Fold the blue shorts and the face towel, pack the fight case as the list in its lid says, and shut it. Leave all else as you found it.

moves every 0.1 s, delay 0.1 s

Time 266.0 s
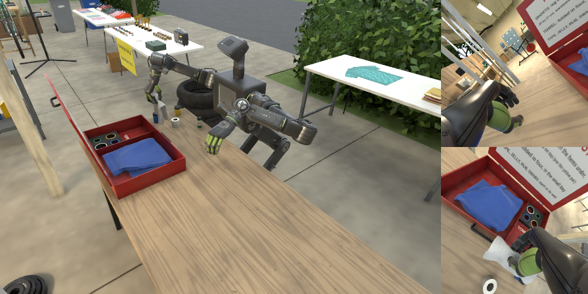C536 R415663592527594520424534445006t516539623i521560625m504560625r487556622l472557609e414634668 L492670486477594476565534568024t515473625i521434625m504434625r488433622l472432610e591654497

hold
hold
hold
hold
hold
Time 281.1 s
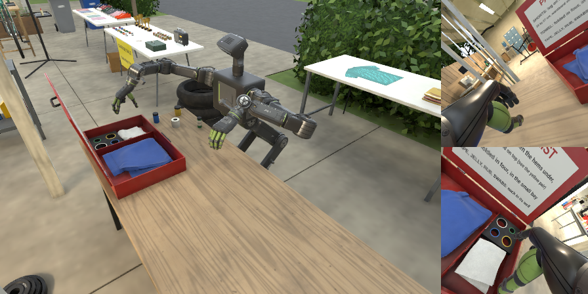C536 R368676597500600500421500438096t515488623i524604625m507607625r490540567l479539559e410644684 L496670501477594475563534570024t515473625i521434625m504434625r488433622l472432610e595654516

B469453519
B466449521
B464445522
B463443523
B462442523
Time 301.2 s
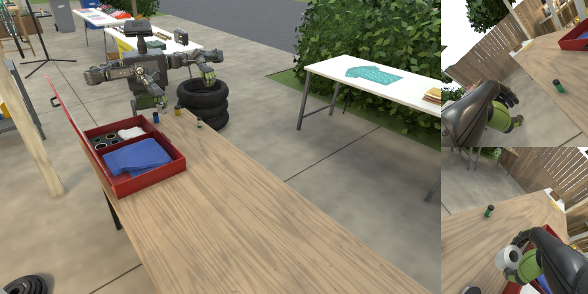C536 R408682614500600500580500439045t515515624i524575625m507574625r490542556l478542551e312643630 L480670667518594471451534580024t515473625i521434625m504434625r488433622l472432610e495654766

R468498474500506500500
R468498474500506500500
R467498473500506500500
R467498473500506500500
R467498473500506500500e480500504
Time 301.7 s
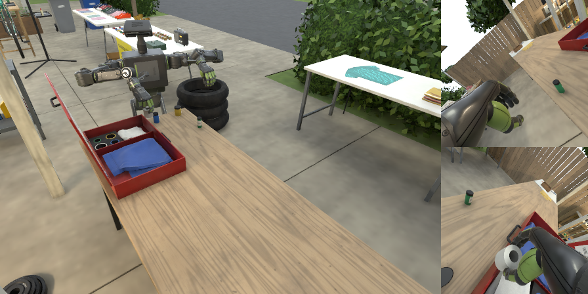C536 R391681599500600500572500431045t515515624i524575625m507574625r490542556l478542551e299645631 L480670667518594471451534580024t515473625i521434625m504434625r488433622l472432610e495654766

R466498473500506500500e479500505
R466498473499505500500e481501505
R466499473499505500500
R466498473500506500500
R466498474500506500500
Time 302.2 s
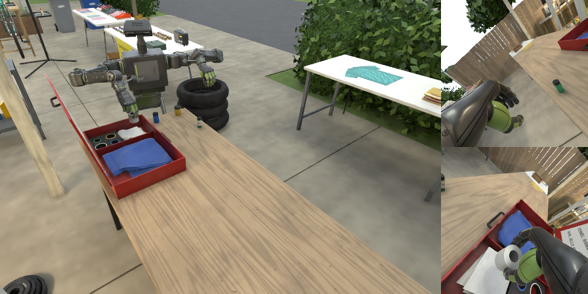C536 R373681584500600500565500424045t515515624i524575625m507574625r490542556l478542551e289646634 L480670667518594471451534580024t515473625i521434625m504434625r488433622l472432610e495654766

R466499474500506500500
R466500474500505500500
R467500474500505500500
R466502473500504500500e493499503
R464504472499504500500
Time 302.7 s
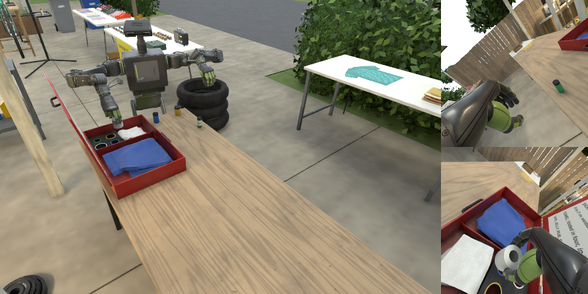C536 R358682571500600500558500418045t515515624i524575625m507574625r490542556l478542551e284648636 L480670667518594471451534580024t515473625i521434625m504434625r488433622l472432610e495654766

R463507472499504500500
R466511475500503500500
R472513479500503500500
R478516483499503501500
R485520489499502500500
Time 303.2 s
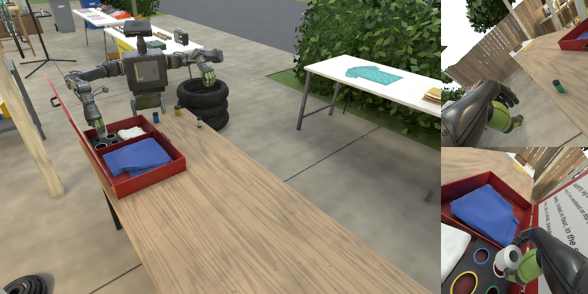C536 R339689556500600500552500415045t515515624i524575625m507574625r490542556l478542551e282652636 L479670667518594471451534580024t515473625i521434625m504434625r488433622l472432610e495654766

R491523493
R495520497
R498514499
R499507500
hold
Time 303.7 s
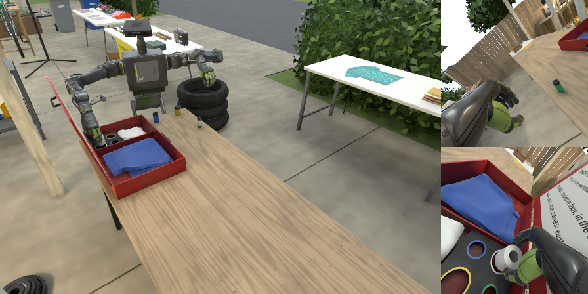C536 R336698553500600500552499414045t515515624i524575625m507574625r490542556l478542551e281656637 L479670667518594471451534580024t515473625i521434625m504434625r488433622l472432610e495654766

hold
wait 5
R500500502
R500502502
R500504501
R500504500
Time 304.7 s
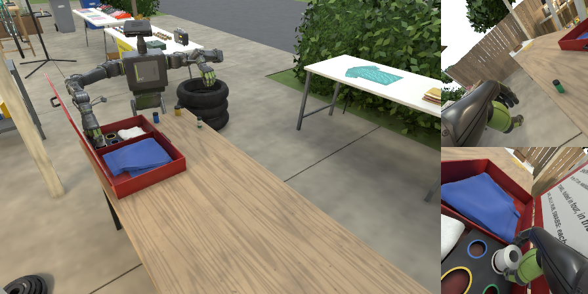C536 R337700554500600500552499414045t515515624i524575625m507574625r490542556l478542551e281657637 L480670667518594471451534580024t515473625i521434625m504434625r488433622l472432610e495654766

R500504500
R500503501
R500503501500500501500
R499504501
R500504501t502519497m499490497r500501500
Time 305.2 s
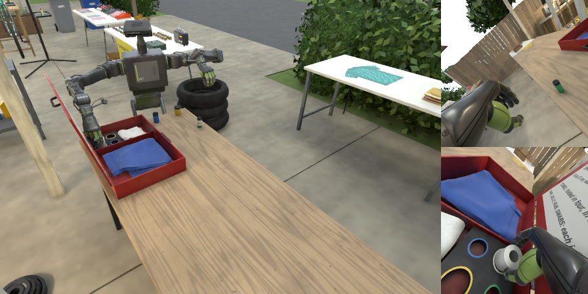C536 R337702554500600500552500414045t515515624i524575625m507574625r490542556l478542551e281658637 L480670667518594471451534580024t515473625i521434625m504434625r488433622l472432610e495654766

R500504501
R500504501
R499504501
R499504501
R500504501e500499500
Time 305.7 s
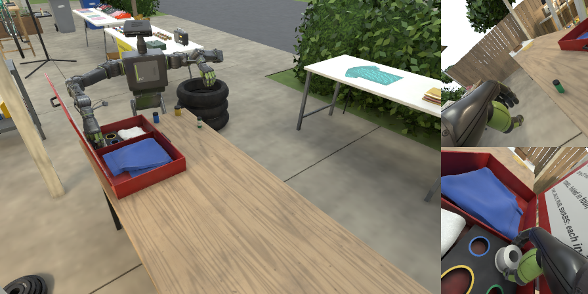C536 R337705554499600500552500414045t516515624i524575625m506574625r490543556l478542551e281659637 L480670667518594471451534580024t515473625i521434625m504434625r488433622l472432610e495654766

R500503501501500500500e501498500
hold
hold
hold
hold
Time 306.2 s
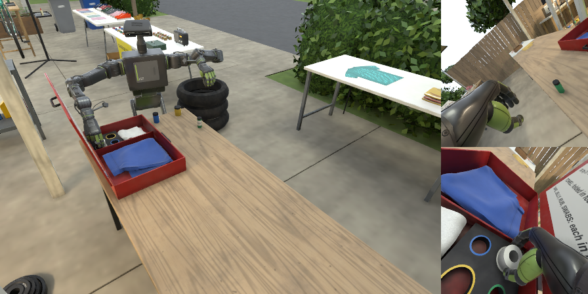C536 R337707554499600501552501414045t516515624i524575625m506574625r490543556l478542551e281658636 L480670667518594471451534580024t515473625i521434625m504434625r488433622l472432610e495654766

Rt500509499i500495499m500495499
Rt499500500i500499500m500499500
Rt500498500i500502500m500502500
Rt500496500i500505500m500504500
Rt500495500i500508500m500509500r500499502l500499501
Rt500496500i500507500m500508500r500500504l501497503
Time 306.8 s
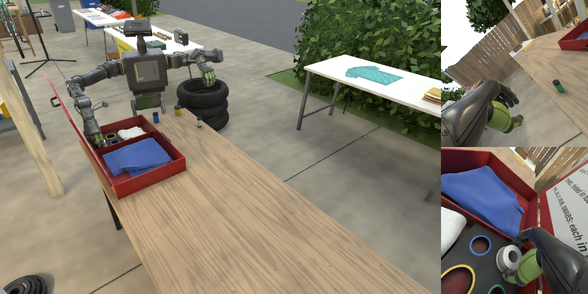C536 R337706554500600501552501414054t515510624i524580625m506578625r490543556l478542551e281658636 L480670667518594471451534580024t515473625i521434625m504434625r488433622l472432610e495654766

Rt500499500i500504500m500505500r500499504l500499504
Rt500501500r500497504l500499503
Rt500502500r500497504l500501504
Rr500498504l501499505
Rr500500502l501499504
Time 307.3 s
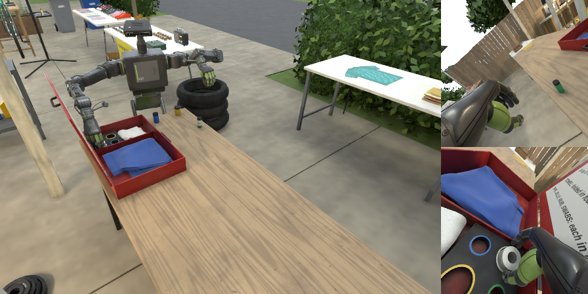C536 R337706554500600501552501414058t515510624i524583625m506583625r490539563l478540557e281658636 L480670667518594471451534580024t515473625i521434625m504434625r488433622l472432610e495654766

Rr500500502
Ri500502500
R500496501r500500502
R500490501m501501500r500501501
R501482501
R501475503499500499500i500499500
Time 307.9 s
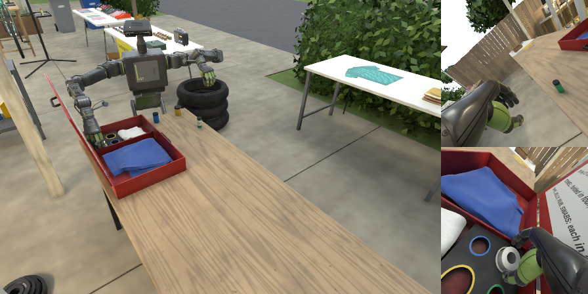C536 R337704554499600501552501414059t515510624i524584625m506583625r490540566l479539559e281657636 L480670667518594471451534580024t515473625i521434625m504434625r488433622l472432610e495654766

R506468509499499499500
R512462517500497500500m499500500
R519466523500496500500
R522478527500496500500e496488503
R523490529500496500500t500496500i500504500m500504500
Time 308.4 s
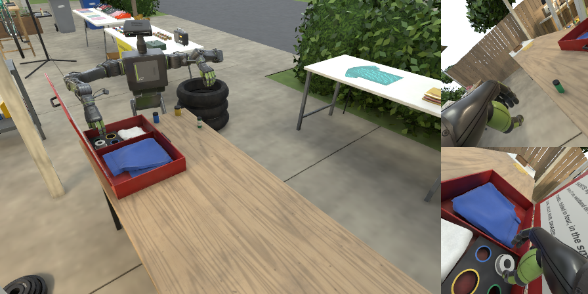C536 R343688561500600499555499417058t515510624i524583625m506584625r490540566l479539559e279651638 L480670667518594471451534580024t515473625i521434625m504434625r488433622l472432610e495654766

R523496529500496500500
R525498530501496500500
R526499532501496500500
R527499533500495500500
R527499534500495500500
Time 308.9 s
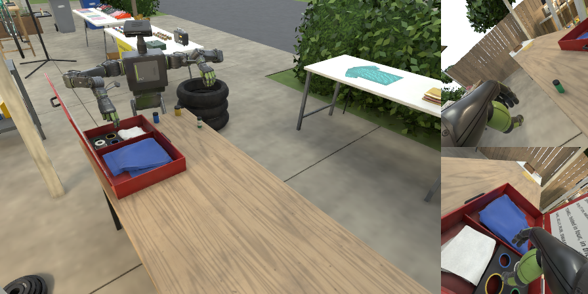C536 R357686578500600500561500421066t515507624i524587625m506587625r490540566l479539559e279650638 L480670667518594471451534580024t515473625i521434625m504434625r488433622l472432610e495654766

R528499535500496500500
R529500536500496500500e507494497
R529499536500496500500
R530499536501496500500
R530499536501496499500
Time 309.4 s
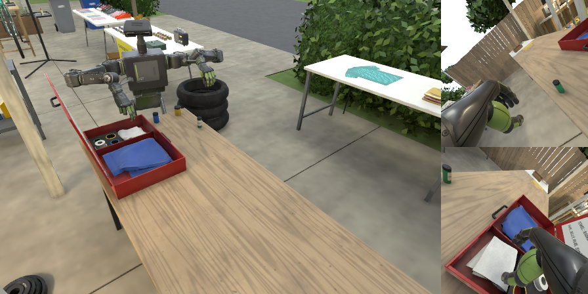C536 R373686597500600499567500426066t515506624i524587625m506587625r490540566l479539559e284648636 L480670667518594471451534580024t515473625i521434625m504434625r488433622l472432610e495654766

R530499537500495499500
R530499536500495500500
R530499536500496500500e525493493
R531499536500496500500e528493493
R530499535500496500500e529493494
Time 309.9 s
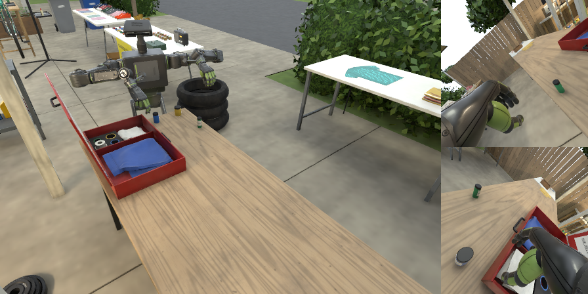C536 R389686616500600499573499432066t515506624i524587625m506587625r490540566l479539559e296646632 L480670667518594471451534580024t515473625i521434625m504434625r488433622l472432610e495654766

R529500534501496500500
R529500533500496500500
R530500533500496499500
R530502533500496499500
R530504533500496500500e536497500
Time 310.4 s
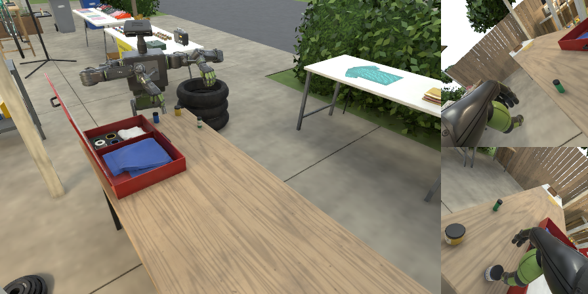C536 R406687634500600500578500437066t515506624i524587625m506587625r490540566l479539559e314644630 L480670667518594471451534580024t515473625i521434625m504434625r488433622l472432610e495654766

R530506533500496500500e537497502
R529508532500496500500e538499504
R528509530500496500500e536502505
R525511526e533504506
R520514522500499499500
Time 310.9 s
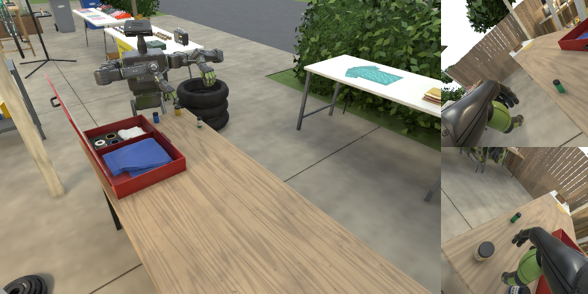C536 R423691651499600500582500443066t515506624i524587625m506587625r490540566l479539559e334644632 L480670667518594471451534580024t515473625i521434625m504434625r488433622l472432610e495654766

R515514516500499499500
R509511511
R504507506
R501503503
hold
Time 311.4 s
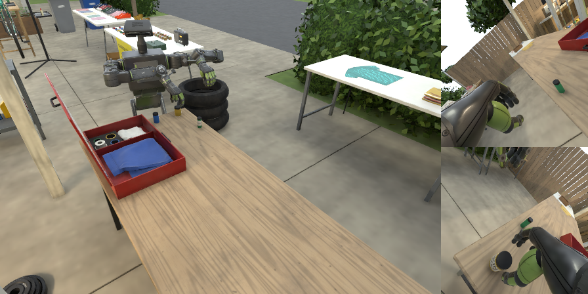C536 R429697658500600500583500444066t515506624i524587625m506587625r490540566l479539559e340647634 L480670667518594471451534580024t515473625i521434625m504434625r488433622l472432610e495654766

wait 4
R498499499
hold
hold
hold
R499501501
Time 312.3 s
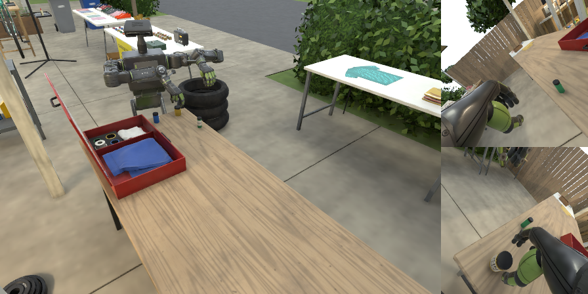C536 R429698657500600500583500444066t515506624i524587625m506587625r490540566l479539559e340647634 L480670667518594471451534580024t515473625i521434625m504434625r488433622l472432610e495654766

R498504501
R498507501
R498508501
R499508501
R499509501
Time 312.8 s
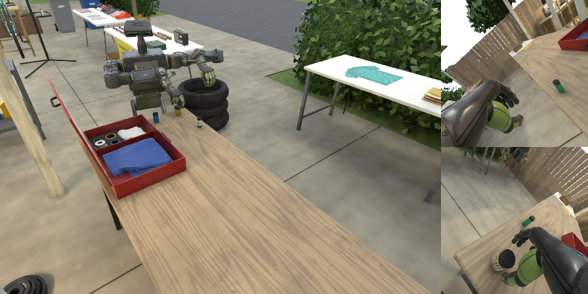C536 R429702658500600500583500444066t515506624i524587625m506587625r490540566l479539559e341649633 L480670667518594471451534580024t515473625i521434625m504434625r488433622l472432610e495654766

R498510501
R498509501
R499507501
R499505501
hold
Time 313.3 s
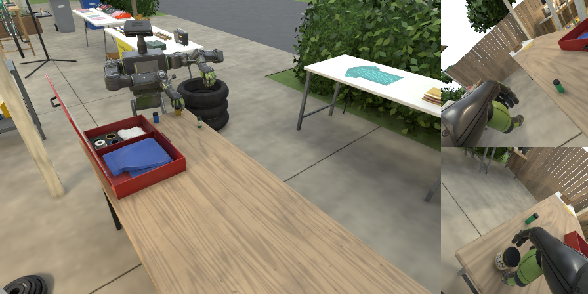C536 R429707658500600500583500444066t515506624i524587625m506587625r490540566l479539559e341652633 L480670667518594471451534580024t515473625i521434625m504434625r488433622l472432610e495654766

hold
Rt500505500i500495500m500495500
hold
Rt500505500i500495500m500495500
Rt500504500i500495500m500495500
Rt500504500i500495500m500495500
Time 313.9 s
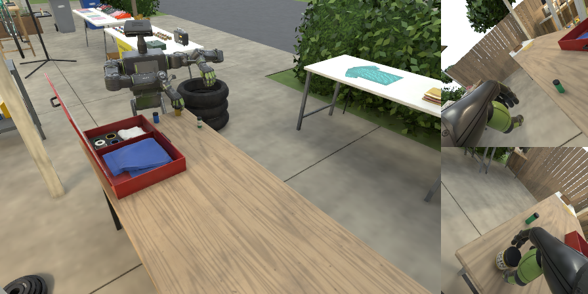C536 R429707658500600500583500444056t515511624i524582625m506582625r490540566l479539559e341652633 L480670667518594471451534580024t515473625i521434625m504434625r488433622l472432610e495654766

Rt500504500i500495500m500495500
Rt500504500i500495500m500495500
Rt500504500i500495500m500495500
Rt499504500i500495500m500495500
Rt499504500i500495500m500495500
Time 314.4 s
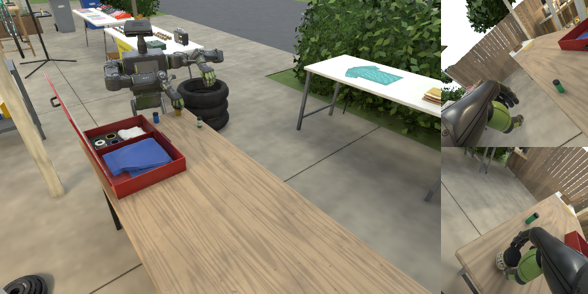C536 R429707658500600500583500444043t516517625i524574625m506575625r490540566l479539559e341652633 L480670667518594471451534580024t515473625i521434625m504434625r488433622l472432610e495654766

Rt500504500i500495500m500495500
Rt500499500i499500500m500495500
Rt501505499i499498499m500498499
Rt501512498i499495499m500496498r500500498l500500498
Rt501518497i500492499m500495498r500500497
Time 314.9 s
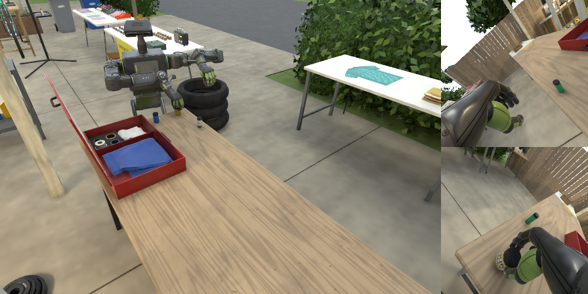C536 R429707658500600500583500444039t515517625i523572625m506571626r490540566l479539559e341652633 L480670667518594471451534580024t515473625i521434625m504434625r488433622l472432610e495654766

Rt500513498i500494499m500495498l501500497
Rt500513498i499493499r500500497
Rr500500497l501501497
Rt501513498
Rr500500497l500500498
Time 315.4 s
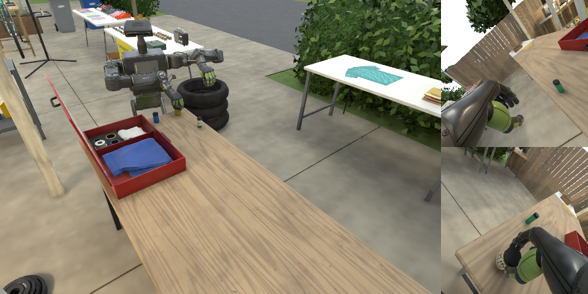C536 R429707658500600500583500444037t515519624i524572626m506571625r491540561l479540555e341652633 L480670667518594471451534580024t515473625i521434625m504434625r488433622l472432610e495654766

Rr500500497l500500498
R499498500
R499493500
R498486500r499501498l500501499e500489501
R498478499501500500500
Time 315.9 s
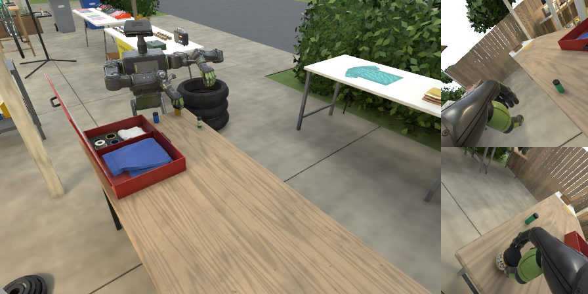C536 R428704658500600500583500444037t515519624i523572626m506571625r490540558l479540553e340650633 L480670667518594471451534580024t515473625i521434625m504434625r488433622l472432610e495654766

R497471498
R495467495500502500500t502515497i499492498m500494498r500502499l500501499
R492466491500504500500t502516497i499491498m500493498
R486467485500507500500t502518496i499490498m500492498
R479469479500509500500e480482498
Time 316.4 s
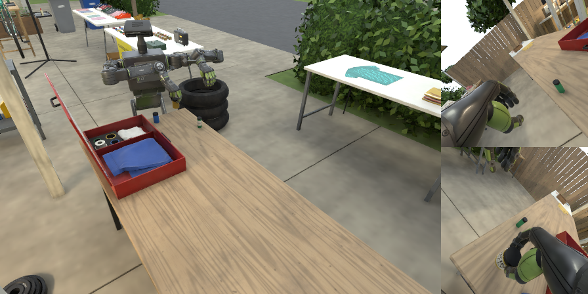C536 R425688653500600500579500439037t515519624i523572625m506571625r490542556l478542551e336642633 L480670667518594471451534580024t515473625i521434625m504434625r488433622l472432610e495654766

R473474474500509500500e473485497
R470478471500509500500e471489497
R470486471500510500500e471495497
R471492473500511500500e473496498
R471497474500513500500e476498499
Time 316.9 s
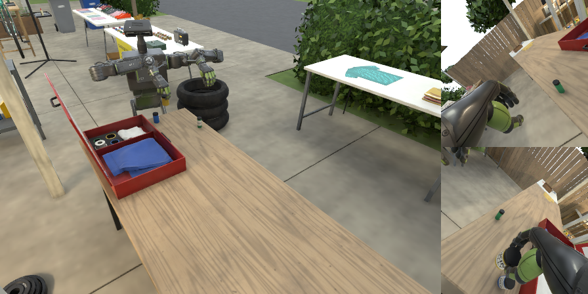C536 R410679638500600501567500426037t515519624i524572626m506571625r490542556l478542551e320637632 L480670667518594471451534580024t515473625i521434625m504434625r488433622l472432610e495654766

R470497474500515500500e477500499
R469498473500515500500e478501500
R469499473500515501500
R469499473500515501500
R469498473500515500500
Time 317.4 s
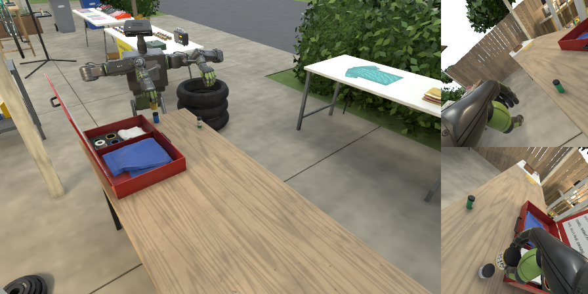C536 R395678623500600501544501410037t515519624i524572626m506571625r490542556l478542551e308638632 L480670667518594471451534580024t515473625i521434625m504434625r488433622l472432610e495654766

R468498473500515500500
R468499473500515500500
R468499473499515500500e480500504
R467499472499515500500e481498505
R467498473500515501500
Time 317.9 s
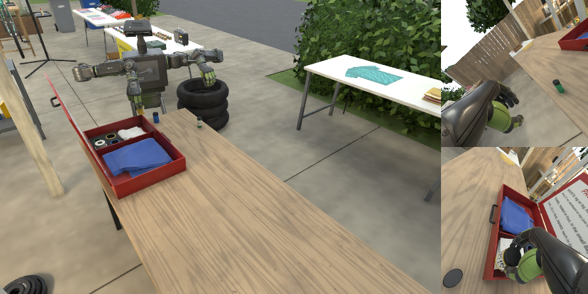C536 R378678608501600500517500401037t515519624i524572626m506571625r490542556l478542551e296639633 L480670667518594471451534580024t515473625i521434625m504434625r488433622l472432610e495654766

R467499473500515501500
R468500474500514500500
R468500474500514500500
R466502473499515500500
R464505473499515500500
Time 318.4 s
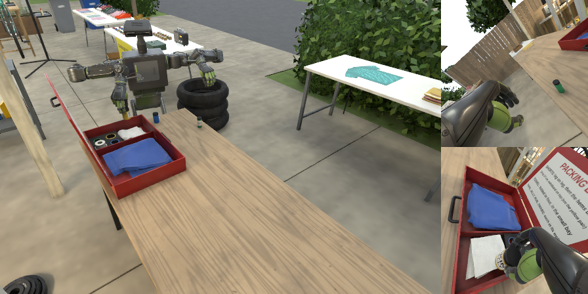C536 R360679593500600501489501401037t515519624i524572626m506571625r490542556l478542551e288641635 L480670667518594471451534580024t515473625i521434625m504434625r488433622l472432610e495654766

R463509474500514500500e485505505
R465512476500514500500e488504504
R470514480500514500500
R478518485500512500500
R485522490499508500500
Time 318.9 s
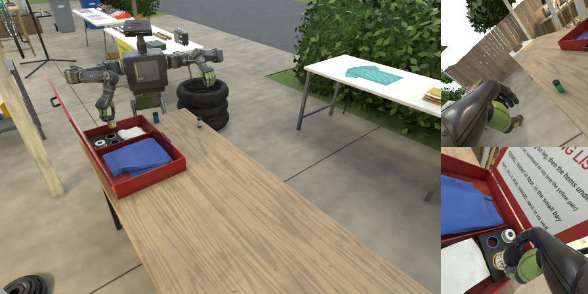C536 R344687581501600501464501407037t515519624i524572626m506571625r490542556l478542551e283645637 L480670667518594471451534580024t515473625i521434625m504434625r488433622l472432610e495654766

R491523494499505501500
R495520497
R497514499500501500500
R498507501
hold
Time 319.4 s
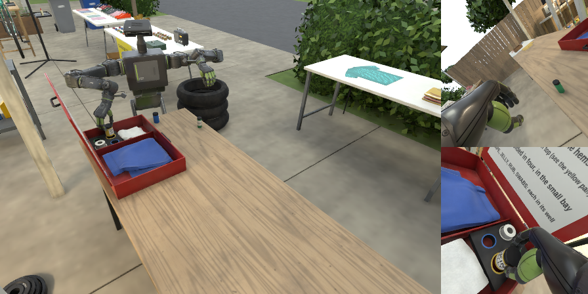C536 R341697579500600501459501409037t515519624i524572626m506571625r490542556l478542551e282649636 L480670667518594471451534580024t515473625i521434625m504434625r488433622l472432610e495654766

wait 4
R500498501
hold
hold
R500499501
hold
hold
R499501502
R498503502499500500500
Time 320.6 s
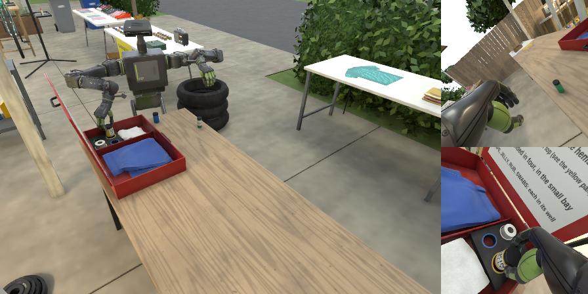C536 R341697579500600501460501409037t515519624i524572626m506571625r490542556l478542551e282649636 L480670667518594471451534580024t515473625i521434625m504434625r488433622l472432610e495654766

R498504502
R499504502
R499504501
R499504501
R499504501
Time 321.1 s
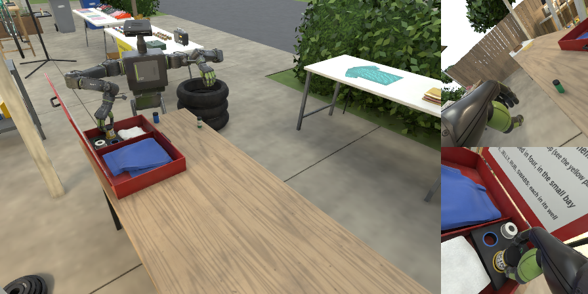C536 R341699579500600500460500409037t515519624i524572626m506571625r490542556l478542551e282650636 L480670667518594471451534580024t515473625i521434625m504434625r488433622l472432610e495654766

R499503501
R499503500
R500504500
R500504501
R499504501
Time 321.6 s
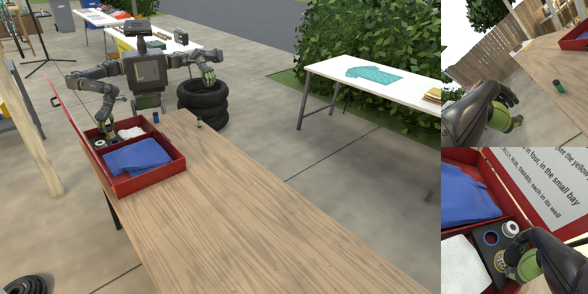C536 R341702579500600500460500409037t515519624i524572626m506571625r490542556l478542551e282652636 L480670667518594471451534580024t515473625i521434625m504434625r488433622l472432610e495654766

R499504501
R499504501e500500500
R500504501e500499500
R500504501
R499504501
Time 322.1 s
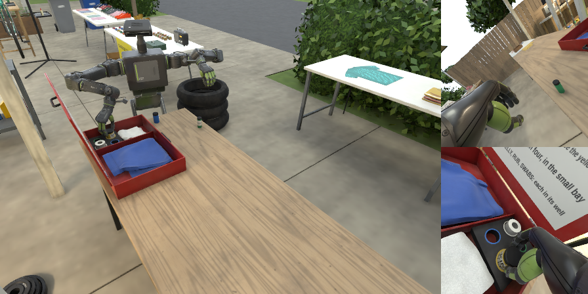C536 R341705579500600500460500409037t515519624i524572626m506571625r490542556l478542551e282652636 L480670667518594471451534580024t515473625i521434625m504434625r488433622l472432610e495654766

R499504500
R499499501
hold
hold
hold
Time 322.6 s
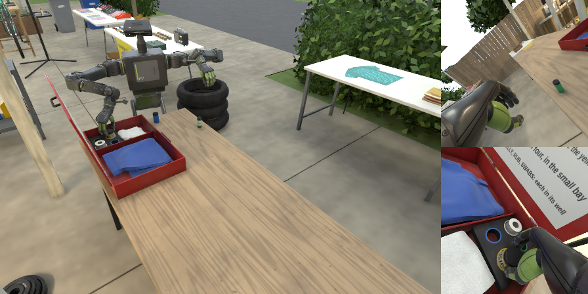C536 R341705579500600500460500409037t515519624i524572626m506571625r490542556l478542551e282652636 L480670667518594471451534580024t515473625i521434625m504434625r488433622l472432610e495654766

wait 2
Rt500511499i499494499m500495499
Rt500502500i500499500m500499500
Rt500498500i500502500m500502500
Rt500497500i500504500m500504500
Rt500495500i500507500m500507500r500499501l500499501
Rm500507500r500497503l500499504
Rt500499500i500503500m500504500r500498506l500499503
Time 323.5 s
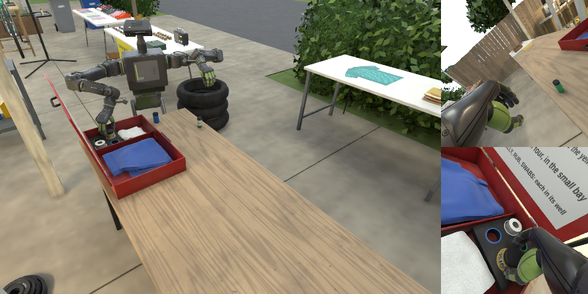C536 R341706579500600500460500409047t515515625i524577626m506576625r490542557l478541552e282652636 L480670667518594471451534580024t515473625i521434625m504434625r488433622l472432610e495654766

Rt500501500l501498505
Rr500500503l500500503
Rr500500502l500500503
Rr500500502l500500502
Rr500500502
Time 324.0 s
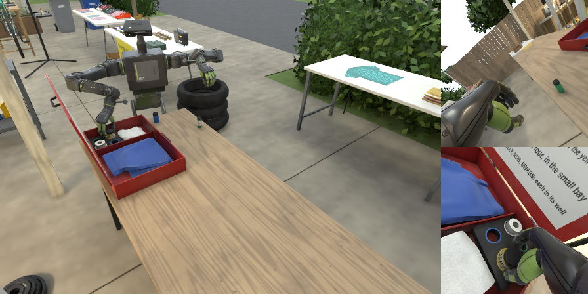C536 R341706579500600500460500409049t515515625i524579626m506579625r490540563l478540558e282652636 L480670667518594471451534580024t515473625i521434625m504434625r488433622l472432610e495654766

Rr500500502
R500497500r500500502l501500501
R499492500
R499485501
R499478501
R503472503500498500500
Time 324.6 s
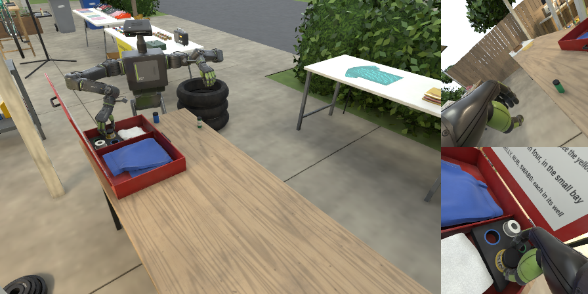C536 R341701579500600500460500409049t515515625i524579626m506579625r490540566l479539559e282650636 L480670667518594471451534580024t515473625i521434625m504434625r488433622l472432610e495654766

R511466509500493500500
R518467515500488500500t500495500i500505500m500505500
R523476519500486500500e504487500
R525486523500486500500t500496500m500504500
R526494525500486500500
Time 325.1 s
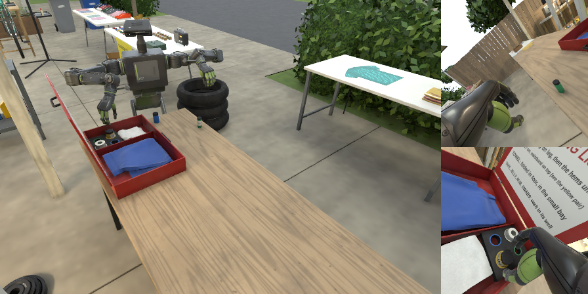C536 R350687586500600500476500403057t515511625i524583626m506583625r490540566l479539559e283644637 L480670667518594471451534580024t515473625i521434625m504434625r488433622l472432610e495654766

R526498526500486500500
R527499528500486500500
R529499529500486499500
R530499530500486499500e512496496
R530500531500485500500e514494496
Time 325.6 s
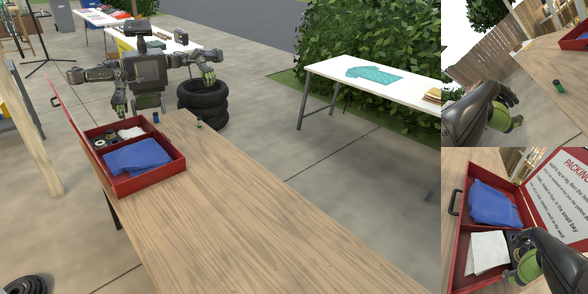C536 R365686601500600499503499400058t515511625i524584626m506583625r490540566l479539559e288644635 L480670667518594471451534580024t515473625i521434625m504434625r488433622l472432610e495654766

R530499531500485500500
R530499530501486500500
R529499529501486500500
R528500528500486500500
R526501527500485500500
